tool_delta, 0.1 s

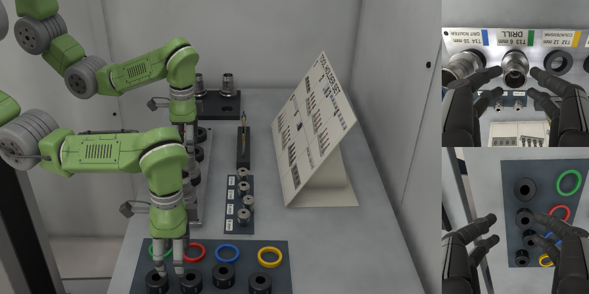R -111 691 647, 0 100 0, 4 0 100, 52, tips 18 -34 147, 18 34 147, -18 34 147, -18 -34 147. L -110 679 1032, 0 100 0, 6 0 100, 38, tips 18 28 146, 18 -26 146, -18 -26 147, -18 27 146. Base. Camera 812, -1 55 83, 100 3 0

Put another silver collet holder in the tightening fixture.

R500500500t500500500i500500500m500500500r500500500 L497518483500500500499t500499500i500499500m500500500r500500500 B500500500
